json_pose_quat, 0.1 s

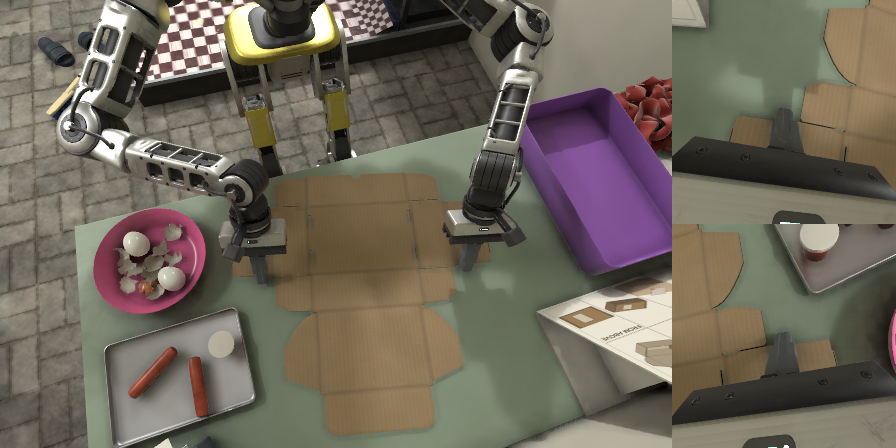R 545 -196 816, 53 -12 -84, -22 -97 0, 0. L 636 204 816, 54 -12 -84, -22 -98 0, 0. Base. Camera 717 -128 1498, -32 14 -94, 29 96 4
{"right": {"position": [0.545, -0.196, 0.816], "rotation": [0.032, 0.952, -0.107, 0.283], "gripper": 0.000}, "left": {"position": [0.636, 0.204, 0.816], "rotation": [0.030, 0.952, -0.105, 0.285], "gripper": 0.000}, "base": [0.000, 0.000, 0.000]}

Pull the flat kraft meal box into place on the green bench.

{"right": {"position": [0.538, -0.191, 0.816], "rotation": [0.022, 0.956, -0.073, 0.284]}, "left": {"position": [0.600, 0.213, 0.816], "rotation": [0.020, 0.956, -0.072, 0.282]}}
